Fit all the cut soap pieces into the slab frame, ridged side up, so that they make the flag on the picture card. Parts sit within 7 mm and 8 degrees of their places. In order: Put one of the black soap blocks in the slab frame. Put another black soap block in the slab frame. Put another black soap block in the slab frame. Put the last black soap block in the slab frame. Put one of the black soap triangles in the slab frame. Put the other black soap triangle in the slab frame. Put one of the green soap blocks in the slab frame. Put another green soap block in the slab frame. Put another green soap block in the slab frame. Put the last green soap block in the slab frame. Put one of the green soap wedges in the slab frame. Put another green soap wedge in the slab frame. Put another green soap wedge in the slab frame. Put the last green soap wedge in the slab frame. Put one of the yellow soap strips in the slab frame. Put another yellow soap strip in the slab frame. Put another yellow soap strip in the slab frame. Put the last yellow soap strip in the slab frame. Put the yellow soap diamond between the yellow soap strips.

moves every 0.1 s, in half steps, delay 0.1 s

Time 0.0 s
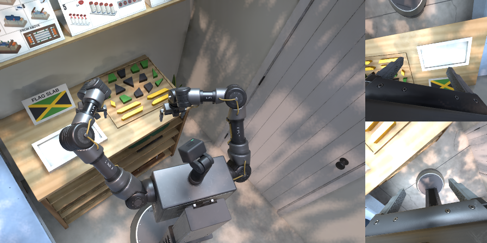C557 R534829458500600500596500529110e597746443 L433816439500600500404500471110e435749376

hold
B502500496
B506500487
B511500475
R503502507 L503502507 B516499462
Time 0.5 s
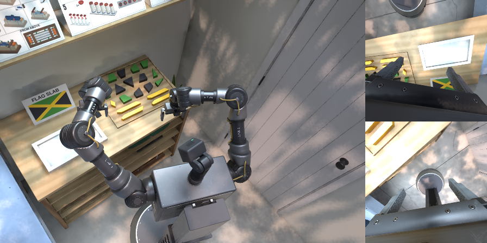C557 R538828460500600500597500526110e600746444 L436816445500600501403501474110e435749383

B521499450
R505502505 L505500507 B525499443
B528498436
L502500500 B531498428
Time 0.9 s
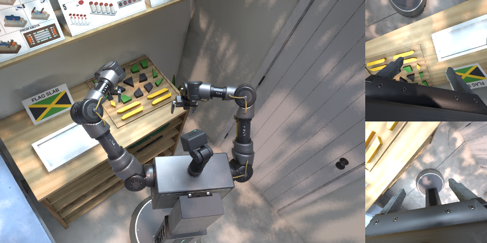C557 R553829472500600500599500512110e610746446 L450816472500600500401500489110e439749405

B533498426
B533498426
R502500500 B533498425
B531498429
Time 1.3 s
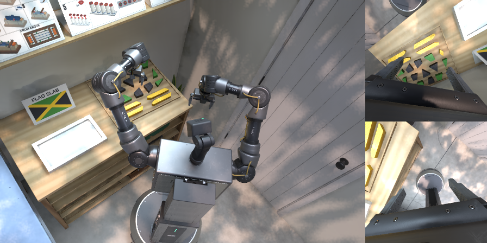C557 R579829485500600500599500489110e628746447 L479817508500600500401500511110e453749445

B528498434
B525498443
B522499451
B517499463
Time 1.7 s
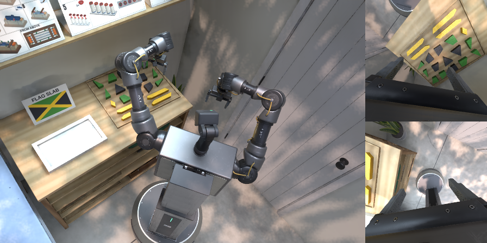C557 R603829491500600500595500470110e645746443 L509816533500600500405500530110e472749478

B511499475
R494498497 L495498495 B506499487
L493496495 B506499496
B517499500
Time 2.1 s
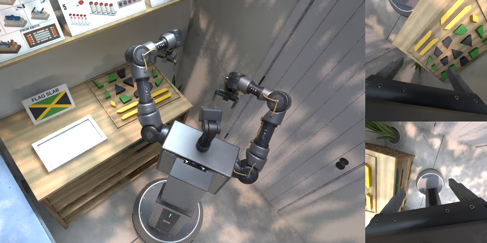C557 R611829492500600500593500464110e651746442 L520816540500600500407500537110e483749490

B532500501
B545500503
B552500502
B551500501
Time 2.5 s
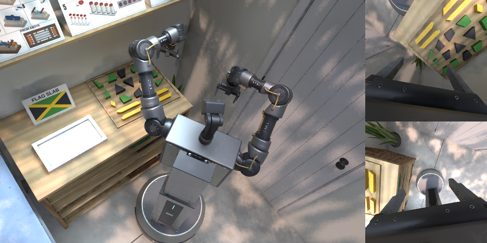C557 R617829506500600500593500464110e656746453 L526816554500600500407500537110e487749501

B545500502
B532500502
B516500501
hold
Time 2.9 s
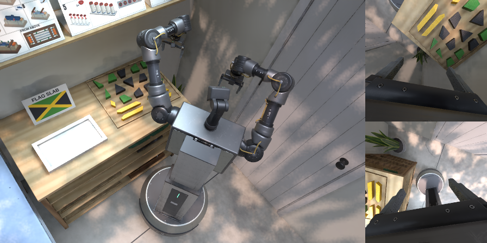C557 R623829523500600499593500464110e663746472 L532817571500600500407500536110e494749520

hold
hold
hold
hold
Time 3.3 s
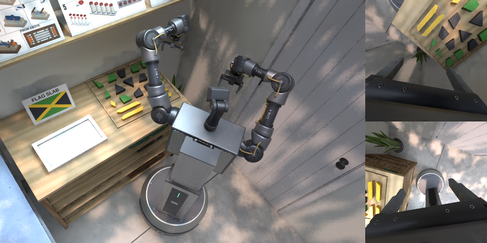C557 R622828522500600500593500464110e663746472 L531816569500600500407500536110e494749520

hold
hold
hold
hold
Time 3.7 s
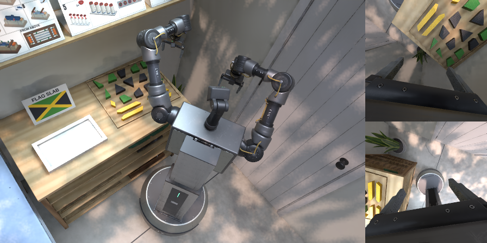C557 R623829522500600500593500464110e663746472 L532816570500600500407500536110e494749520

hold
L491510503500502500500e495498495
L479520503500506500496e489496492
L467532503500510500500e482498489
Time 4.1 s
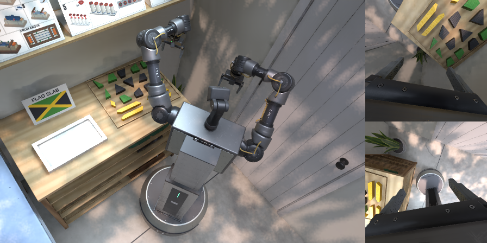C557 R623829522500600500593500464110e663746472 L531818571500600500407500537110e494749520

L459542506500514500494
L448558508500518500500
L440568511500520500495
L436576510500522500500
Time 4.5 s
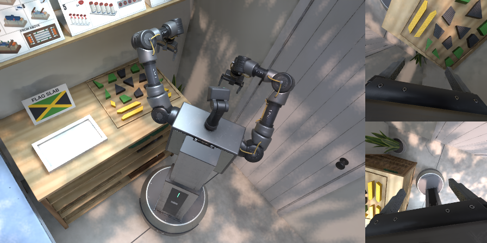C557 R623829522500600500593500464110e663746472 L522827572500600500412500547097e488751519

L432580509500524500496
L434582510500526500500
L438582510502526500495
L442584509502526500500
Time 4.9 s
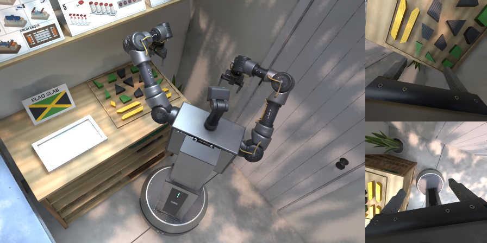C557 R623829522500600500593500464110e663746472 L507846574500600500423500563088e476761521

L444584507500526500496
L450584506500526500500
L454582507500524500496
L463578506502524500500
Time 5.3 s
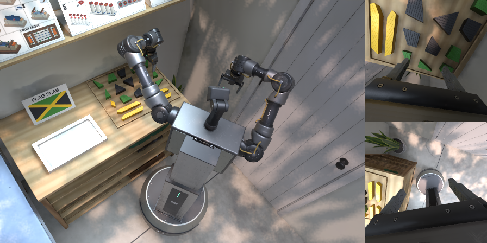C557 R623829522500600500593500464110e663746472 L496863576500600499435501576080e469771524

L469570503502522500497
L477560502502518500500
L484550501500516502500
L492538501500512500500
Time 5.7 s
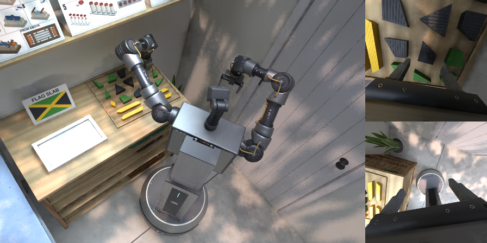C557 R622829522500600500593500464110e663746472 L491876577500600500447500585077e467777526

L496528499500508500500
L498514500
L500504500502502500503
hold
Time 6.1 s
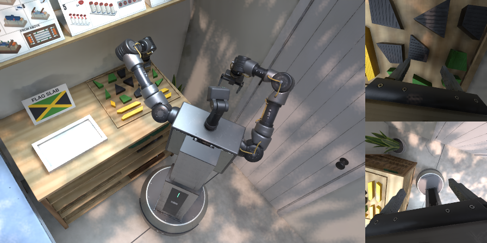C557 R623829522500600500593500464110e663746472 L490880577500600500450500587077e467779527

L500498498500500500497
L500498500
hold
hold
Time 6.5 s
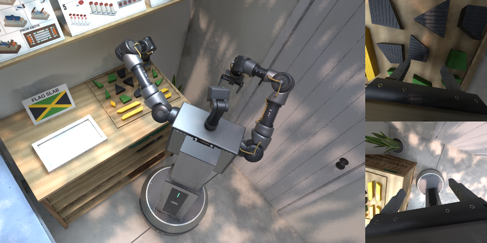C557 R623829522500600500593500464110e663746472 L490880577500600500450500587076e467779527

hold
L503494496500504500500
L503490492500512500500
L506490491500518500500
L508496487500524500503
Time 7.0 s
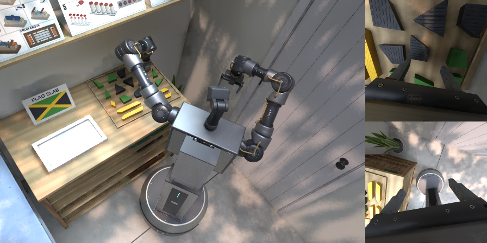C557 R623829522500600500593500464110e663746472 L491878576500600500456500590076e467778526

L510498485500532500500
L511498483500538500497
L511498482500540500500
L509500479500540500493
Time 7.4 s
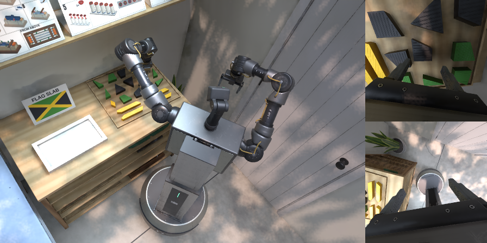C557 R623829522500600500593500464110e663746472 L493878573500600500477500597074e467777526

L509500479500538500500
L511500482500540500500
L511500482500540500500
L511500482500540500500
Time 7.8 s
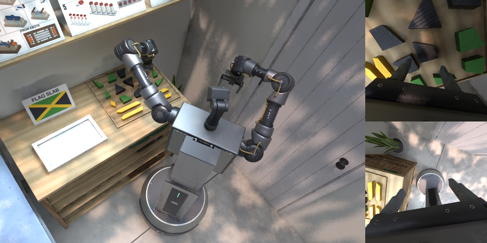C557 R623829522500600500593500464110e663746472 L495878569500600500508500600072e466775524

L511500482500540500500
L511500480500540500500
L511500480500540500500
L511500482500540500500
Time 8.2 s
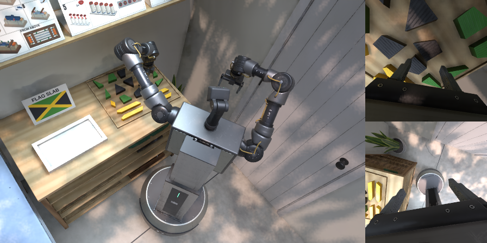C557 R623829522500600500593500464110e663746472 L497878565500600500533500595072e466773523

L511498482500540500500
L511498482500540500500
L511502480500540500500
L511506480500538500500
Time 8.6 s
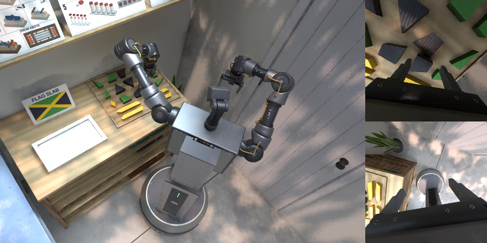C557 R623829522500600500593500464110e663746472 L499878561500600500558500581072e466772522

L511508483500534500500
L508510485500530500500
L506510489500522500500
L504506490500514500500
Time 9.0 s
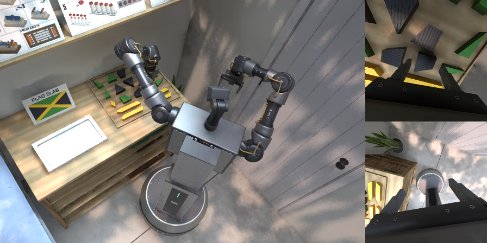C557 R623829522500600500593500464110e663746472 L501880558500600501575500566072e467771522

L503502494500508500500
hold
L500500500
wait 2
L502508500
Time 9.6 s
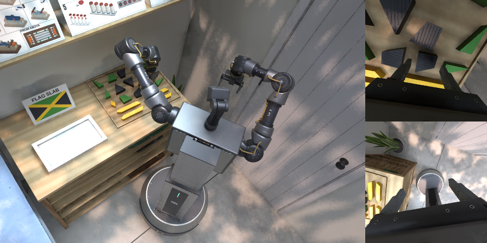C557 R623829522500600500593500464110e663746472 L501881557500600501579500562072e467772523

L502518500
L502526500
L502528500
L500524500
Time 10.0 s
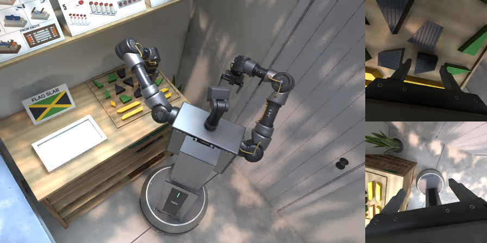C557 R623829522500600500593500464110e663746472 L502885557500600500579500562072e467773524

L500516500
L500508500
hold
hold
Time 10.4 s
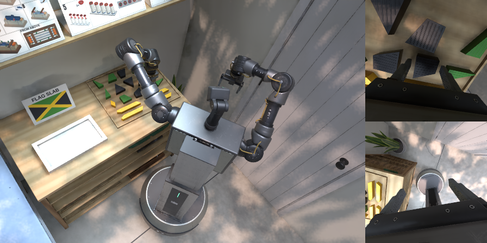C557 R623829522500600500593500464110e663746472 L502888557500600500579500562072e468776526

L500500500500500500496
hold
hold
L500500498500500500496
hold
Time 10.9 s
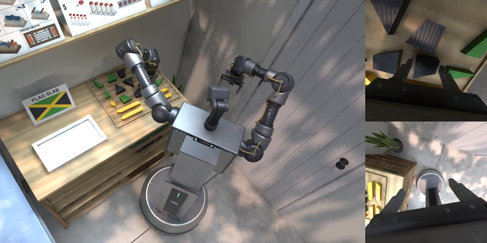C557 R623829522500600500593500464110e663746472 L502888557500600500579500562064e468776526

L500500500500500500496
hold
L502500500500500500496
hold
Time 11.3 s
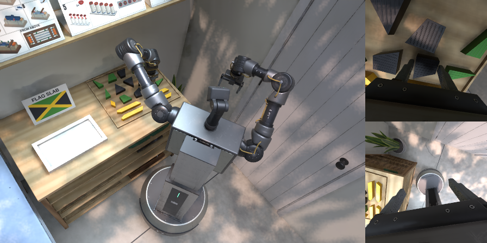C557 R623829522500600500593500464110e663746472 L502888557500600500579500562056e468776526

L500500500500500500496
hold
L500500500500500500496
hold
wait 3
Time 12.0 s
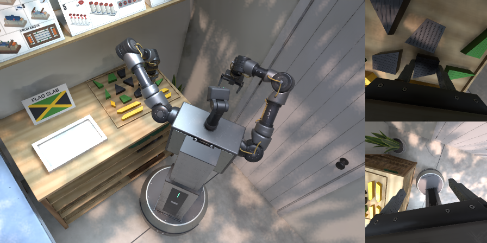C557 R623829522500600500593500464110e663746472 L502888557500600500579500562054e468776526

L500488498
L500474498
L500458500
L498448500
L486448502
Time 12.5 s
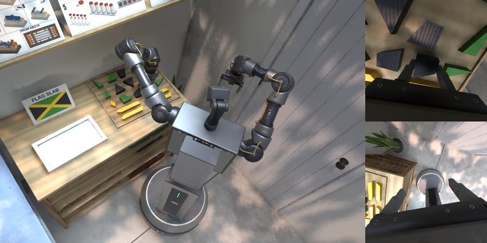C557 R623829522500600500593500464110e663746472 L502882557500600501579500562054e467771522

L469456501
L449474502
L429488503
L409496500
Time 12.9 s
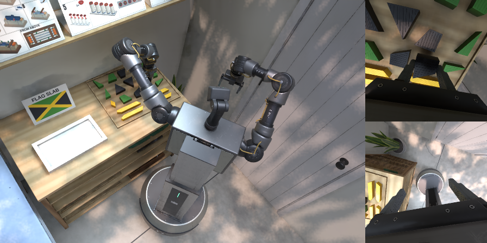C557 R623829522500600500593500464110e663746472 L496875558500600501579500562054e463769517

L396498494
L391500487
L388500480
L391500475
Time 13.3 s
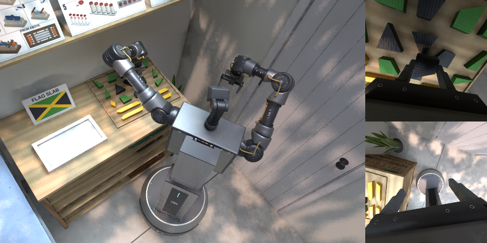C557 R623829522500600500593500464110e663746472 L476874557501600500579499562054e452773508

L389500470
L393498463500498502500
L395498457
L400498452e487486453
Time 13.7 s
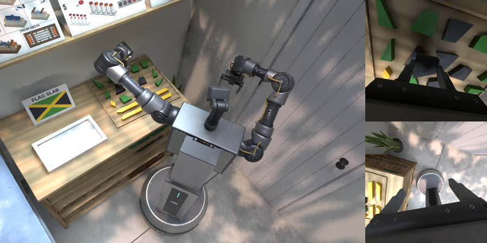C557 R623829522500600500593500464110e663746472 L454874551501600500578499562054e444776496

L401498448
L400496442
L403496436
L409496433
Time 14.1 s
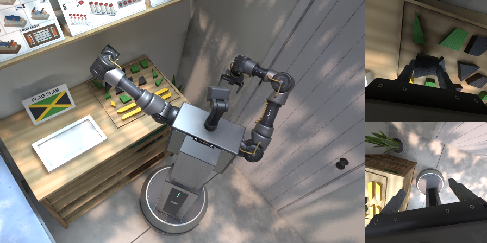C557 R623829522500600500593500464110e663746472 L431874539500600500578499562054e440772484

L414498428
L417498424
L418498420
L422498417
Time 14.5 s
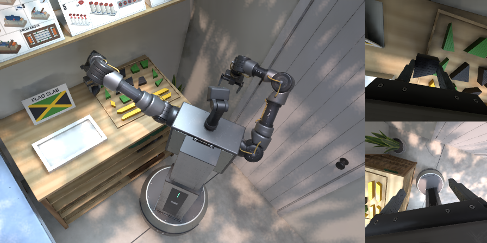C557 R623829522500600500593500464110e663746472 L415874527500600501578499562054e439771477

L425498413
L429498410
L436498409
L440498403
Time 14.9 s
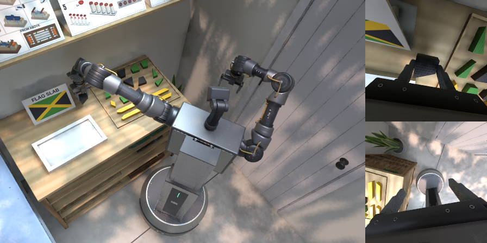C557 R623829522500600500593500464110e663746472 L397874507500600501578499562054e438770467

L443498400500498500500
L447498398
L452500397
L458500396
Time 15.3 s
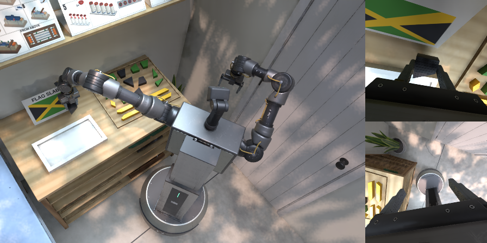C557 R623829522500600500593500464110e663746472 L387874490501600501578499563054e437771460

L462498395
L466498393
L471498392
L475498391
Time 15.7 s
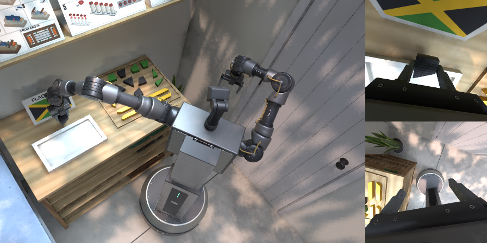C557 R623829522500600500593500464110e663746472 L378874466501600501578499563054e436773450

L481498390
L485498388498498502500
L487500389
L493506390
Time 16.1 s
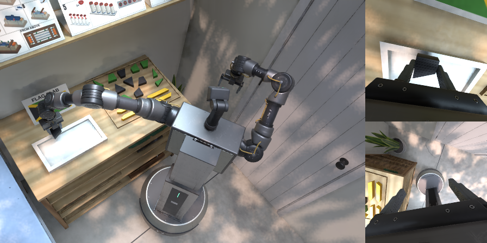C557 R623829522500600500593500464110e663746472 L374874443500600500577500564054e437776440

L495510390500500500500
L499516403
L501520417
L504520438
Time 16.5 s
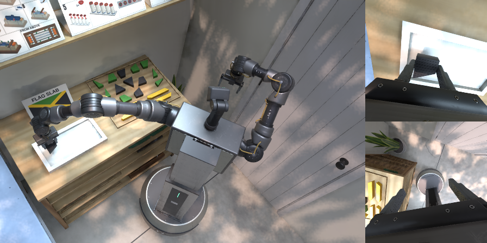C557 R623829522500600500593500464110e663746472 L373876424500600501577499564054e437780433

L503514458
L503508478
L501502492
hold
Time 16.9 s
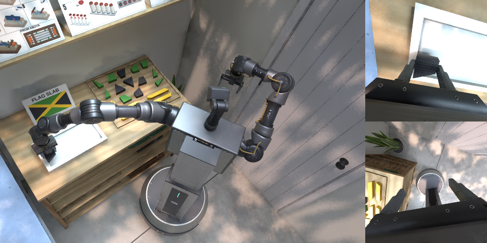C557 R623829522500600500593500464110e663746472 L373880414500600500577500564054e437784428

hold
hold
L504502501
L506504501
L506510501
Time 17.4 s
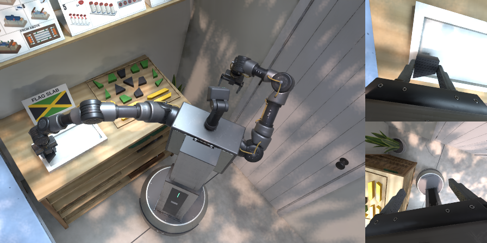C557 R623829522500600500593500464110e663746472 L374880414500600500577500564054e437783428

L502514498
L502518498
L500518500
L500516502
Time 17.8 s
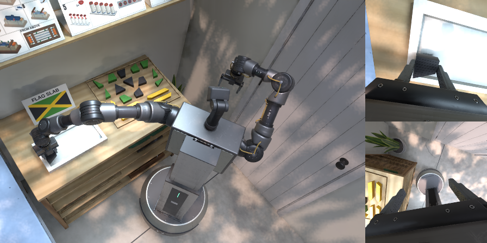C557 R623829522500600500593500464110e663746472 L374883414500600500577500564054e436785427

L498510500
L496504499
L496502499
L496500499
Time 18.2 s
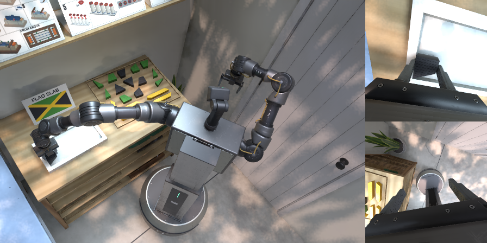C557 R623829522500600500593500464110e663746472 L374885414500600500577500564054e436787427

L498498500
hold
L500498500
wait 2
L500502500
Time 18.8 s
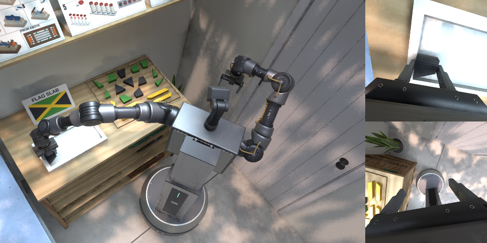C557 R623829522500600500593500464110e663746472 L373885414500600500577500564054e435788428

L500504500500500500514
L500502500500500500510
hold
hold
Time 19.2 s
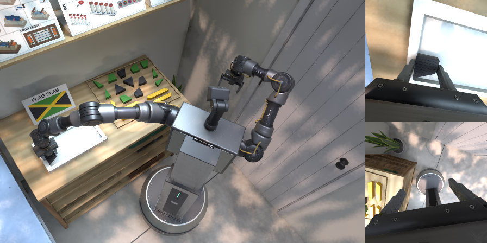C557 R623829522500600500593500464110e663746472 L373886414500600500577500564066e435788428

L502498500
L502490500
L502478500
L502466498
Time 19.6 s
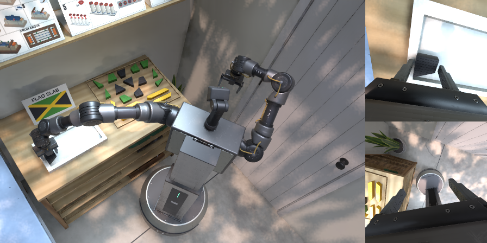C557 R622829522500600500593500464110e663746472 L373884414500600500577500564064e436786428

L500460498
L500472500
L500488500
hold
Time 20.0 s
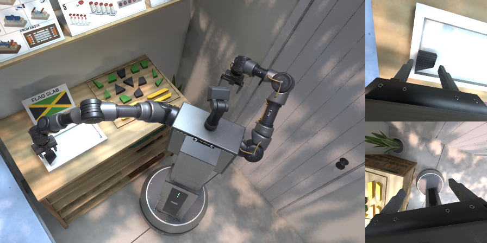C557 R623829522500600500593500464110e663746472 L373878414500600500577500564064e437783428

hold
L498496514500496500500
L497492532500494500500
L496492552500490500500
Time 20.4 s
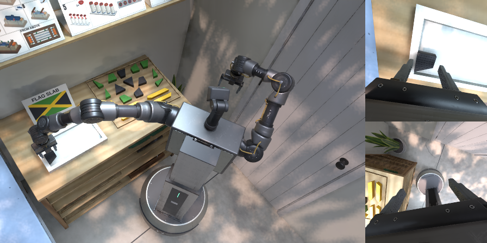C557 R623829522500600500593500464110e663746472 L373878416500600500576500565064e437783429

L495496568500488500504
L496500588500484500500
L498500603500482500500
L503500612500480500500e492494539
